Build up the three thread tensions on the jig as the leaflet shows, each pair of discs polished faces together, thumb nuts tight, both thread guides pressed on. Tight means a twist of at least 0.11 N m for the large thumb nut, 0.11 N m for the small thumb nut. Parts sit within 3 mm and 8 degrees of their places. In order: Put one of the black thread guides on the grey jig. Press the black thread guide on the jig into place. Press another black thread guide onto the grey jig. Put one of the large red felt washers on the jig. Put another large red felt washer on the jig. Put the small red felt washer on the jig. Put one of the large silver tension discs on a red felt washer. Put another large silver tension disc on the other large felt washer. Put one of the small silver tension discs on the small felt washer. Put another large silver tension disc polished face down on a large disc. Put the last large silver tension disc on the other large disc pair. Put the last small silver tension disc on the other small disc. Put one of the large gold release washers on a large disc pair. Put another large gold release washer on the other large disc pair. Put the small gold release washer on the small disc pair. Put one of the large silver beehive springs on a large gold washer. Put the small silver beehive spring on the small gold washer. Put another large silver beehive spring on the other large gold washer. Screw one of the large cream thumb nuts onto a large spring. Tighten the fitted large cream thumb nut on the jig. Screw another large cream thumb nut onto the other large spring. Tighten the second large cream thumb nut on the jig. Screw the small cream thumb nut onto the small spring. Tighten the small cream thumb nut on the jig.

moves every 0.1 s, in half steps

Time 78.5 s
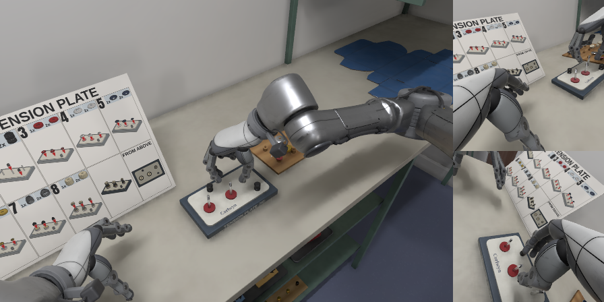C543 R494628367500600501403500523037t514524635i526577635m507578635r489543571e600605388 L445634320538589526531515406104t509510633i525388635m506387635r489387631e405572204

R533454533500504500500t501504500i500497500m500495500
R545476544500508500500t501506499i499498500m500498500r500500499
R556490550500510500500t500501500i500499500m500499500r500500501
R559494553500510500500i500499500m500499500e574466491
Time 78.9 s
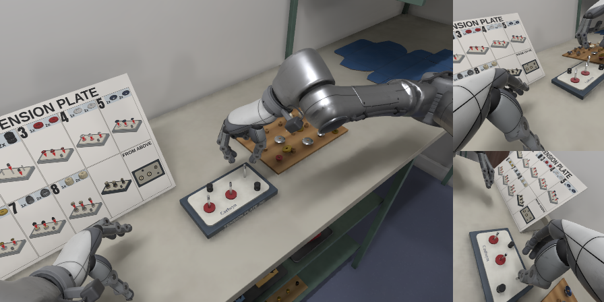C543 R501622374500600501404500527029t515529634i525574635m507575635r489543571e611597388 L445634320538589526531515406104t509510633i525388635m506387635r489387631e405572204

R559500555500508500500t500499500r500500501
R558500557500508500500
R558498557500508500500
R559498553500510500500
